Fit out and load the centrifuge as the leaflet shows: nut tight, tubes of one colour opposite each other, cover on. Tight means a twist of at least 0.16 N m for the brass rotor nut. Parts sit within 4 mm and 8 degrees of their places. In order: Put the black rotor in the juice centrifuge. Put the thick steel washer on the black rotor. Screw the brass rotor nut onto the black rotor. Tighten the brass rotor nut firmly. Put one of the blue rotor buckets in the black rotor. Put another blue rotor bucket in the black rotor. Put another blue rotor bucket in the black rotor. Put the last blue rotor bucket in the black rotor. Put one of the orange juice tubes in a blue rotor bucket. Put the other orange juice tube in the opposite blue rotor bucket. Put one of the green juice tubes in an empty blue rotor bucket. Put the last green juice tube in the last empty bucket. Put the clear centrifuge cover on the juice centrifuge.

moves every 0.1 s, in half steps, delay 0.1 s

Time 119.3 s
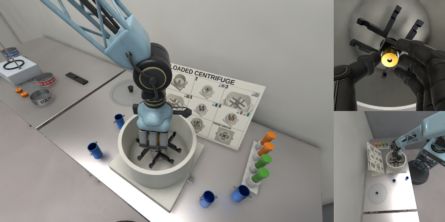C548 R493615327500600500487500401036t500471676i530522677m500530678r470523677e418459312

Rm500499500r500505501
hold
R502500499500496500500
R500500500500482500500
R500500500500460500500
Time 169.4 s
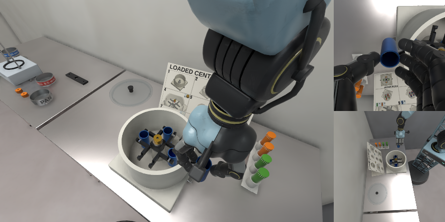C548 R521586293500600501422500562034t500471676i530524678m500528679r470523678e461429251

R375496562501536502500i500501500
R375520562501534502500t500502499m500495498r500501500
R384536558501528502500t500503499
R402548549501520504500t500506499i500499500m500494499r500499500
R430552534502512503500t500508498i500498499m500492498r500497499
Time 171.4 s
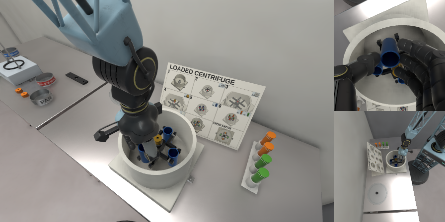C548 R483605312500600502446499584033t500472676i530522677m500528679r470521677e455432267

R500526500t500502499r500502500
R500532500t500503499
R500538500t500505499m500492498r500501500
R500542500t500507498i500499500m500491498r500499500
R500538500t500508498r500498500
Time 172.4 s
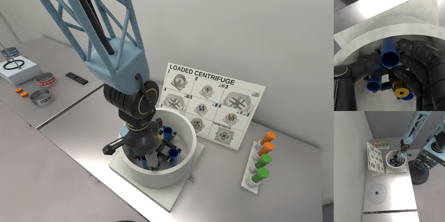C548 R483620312500600502446499584033t500472676i530522677m500528679r470521677e464440281

R500500500t500502500i500502501m500494499r500503501
Rt500501500m500495499
hold
Rm500497499r500501500
R500502500t500501500i500499500m500499500r500500499
Rt500500499i500500499m500501500r500501500
Rt500499500i500501500
Ri500502500m500501500r500502500
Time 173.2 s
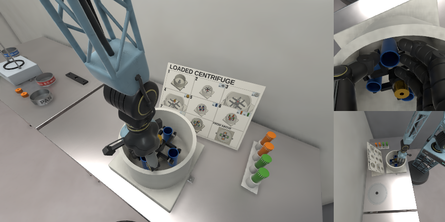C548 R483620312500600502446499584035t500471676i530524678m500529679r470523677e464440282

R500500500t500498500m500502500r500502500
Rt500498500i500503500m500503500r500504500
Rm500504500r500505501
Rm500502500
Rr500504501
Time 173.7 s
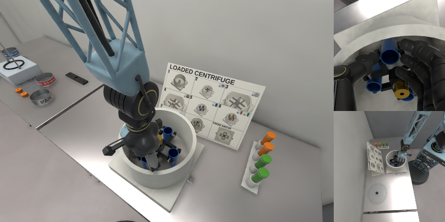C548 R483620312500600502446499584040t500468676i530527678m500532679r470525677e465440281

R500500500m500499500r500504501
Rr500504501
R499498498r500504501
R499496498r500504501
R500488500
R500474500r500499500
R503452500t500498500i500504501m500501500r500502500
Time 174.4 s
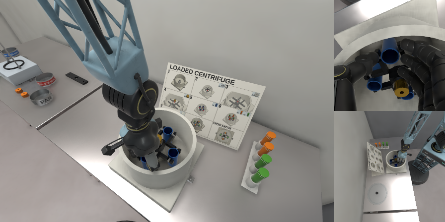C548 R483618312500600502446499584040t500468676i530527678m500531679r470529678e464440280

R508422501t500496499i500506500m500503499r500504499
R530410507t500496500r500505500
R569420516500498500500m500502499
R608446525
R634474530498498501500
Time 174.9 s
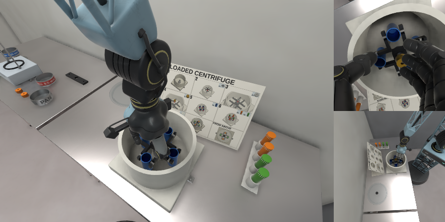C548 R492600314501600503445498584046t500465676i530533678m500534678r470533678e457432265

R641494530498496501500
R641506530m500499500
R642512532499496498500
R642516532499496498500
R642518532499496498500
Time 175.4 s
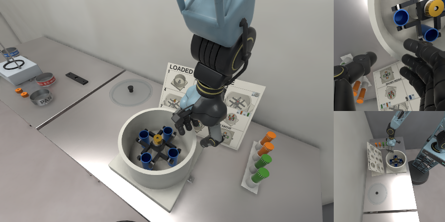C548 R528599322499600501442499582046t500464676i530533678m500533678r470533678e473438271

R640516531500496497500
R640516531500496497500
R639516534500496497500
R639518534
R641518533500496497500
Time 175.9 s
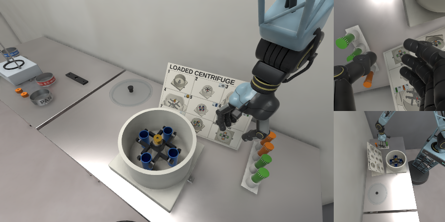C548 R564604329499600500440500580045t500464676i530533678m500533678r470533678e495452279

R640518531
R640522531502496499500
R632532532
R615544528500498497500
R587552520
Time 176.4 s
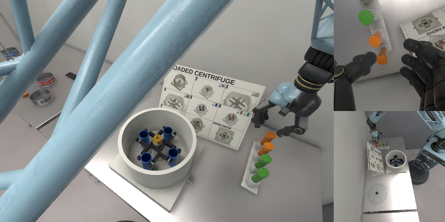C548 R598610337499600500438499578045t500464676i530533678m500533678r470533678e516474285

R549548513
R524538505
R505518504
hold
R498498501
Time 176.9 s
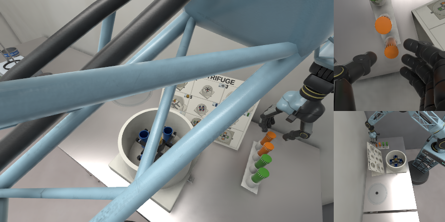C548 R608619339500600500438500578045t500464676i530533678m500533678r470533678e525488288

hold
R500502500
R501518502
R500538503e507524512
R500548503e511530515
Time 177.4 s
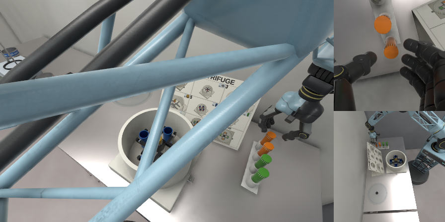C548 R608621339500600500438500578045t500464676i530533678m500533678r470533678e525488288

R500544503e510526510
R500532500e509518506
R500522500e505512504
Re502506503
R498504501
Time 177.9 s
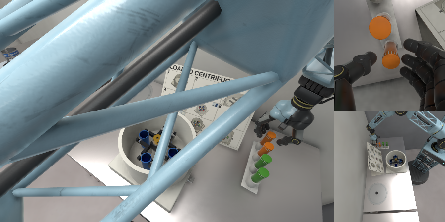C548 R608630340500600500438500578045t500464676i530533678m500533678r470533678e527494291

hold
Rt500502500m500499500r500499500
R500498500t500505500i500496500m500496500r500495500
Rt500508500i500493500m500492500r500492500
Rt500506500i500489500m500490500r500494500
Rt500506500i500496500m500495500r500495500
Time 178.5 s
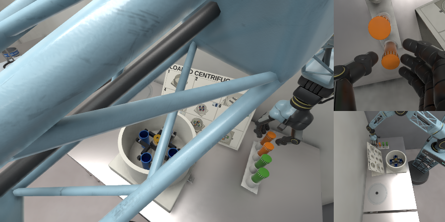C548 R608630340500600500438500578038t500468676i530530678m500530678r470530678e527494291

Rt500505500i500496500m500495500r500495500
Rt500508497i500498499m500496499r500496499
Rt500518493i500492497m500490497r500491497
Rt500524490i500489496m500486495r500489496
Rt500519492i500492497r500492497
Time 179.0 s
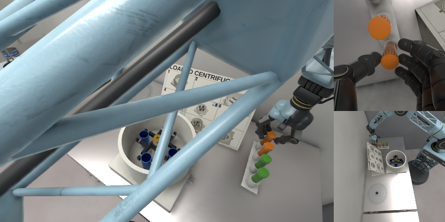C548 R608630340500600500438500578028t500475675i530522677m500526678r470522677e527494291

Rt500515494i500495499m500481494r500495499
R500488500t500510497m500482496
R500472500t500508498i500500501m500483496r500501501
R500442500t500506498i500502501m500484496r500502501
R499416498t500504499i500503502m500486497r500504502
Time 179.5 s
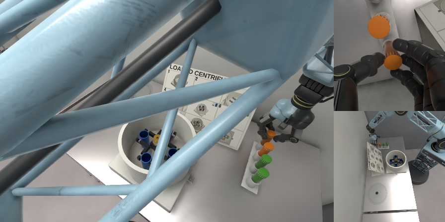C548 R608628340500600500438500578027t500480674i530514675m500530679r470513675e527493290

R499412498t500503499i500504502m500487497r500504501
R499428498t500502499i500504501m500488497r500504501
R500460500t500501500i500504501m500490497r500504501
R501482502
Rm500488496r500501500
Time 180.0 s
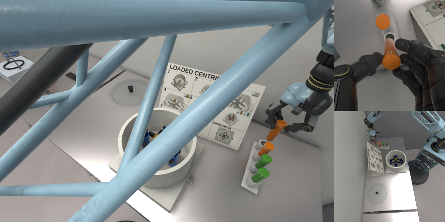C548 R608610340501600500438500578028t500476675i530519677m500528679r470519677e522483287

Rt500506498i500499500m500488497
Ri500499500m500489497r500499500
R497490500t500507498
R493466498m500489497
R481438494
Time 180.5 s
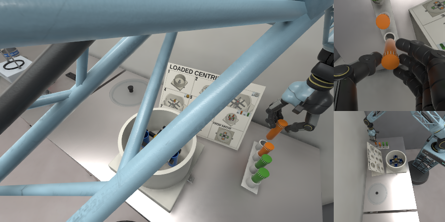C548 R608610340500600500438500578028t500475676i530519677m500527678r470519677e522483287

R456412490
R428402486500498503500t500505499m500491498
R400410479
R384428474
R371446470t500505499i500501500r500501500
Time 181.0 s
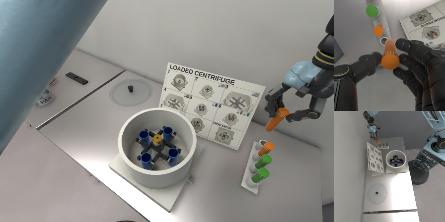C548 R595590337500600500437500578028t500475676i530519677m500527679r470519677e510465281

R366458470498498501500t500504499m500492498
R363470469t500503499
R365478468i500501500r500501500
R365484468
R364488466m500491497
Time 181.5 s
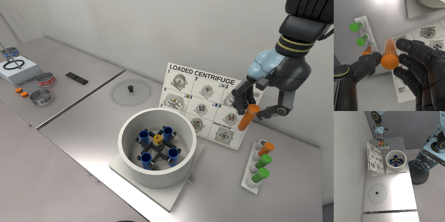C548 R562580330501600500436500577029t500474676i530520677m500526679r470520677e487444271

R361490466497498502500t500505498
R359494467t500506498i500499500m500491497r500499500
R361494470t500507498
R361496470t500508498i500498500m500490497r500498500
R362498467500498503500
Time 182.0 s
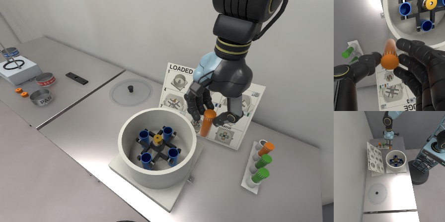C548 R527578322501600499435501576028t500474676i530520677m500526678r470520677e466433260

R364502466
R367508468t500506498m500491498
R377518471t500505499i500501500m500492498r500501500
R397536479t500504499i500502500r500502500
R428546486t500503499m500493498
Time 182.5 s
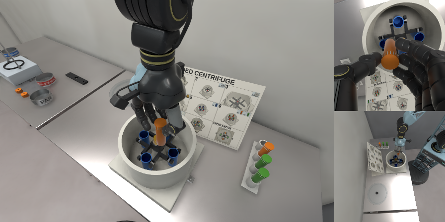C548 R493580314500600499435501576028t500475676i530519677m500526679r470518677e449427248

R462548493
R488540497t500504499m500491498
R499530498t500505498i500499500
R500520500t500506498m500490497r500499500
hold
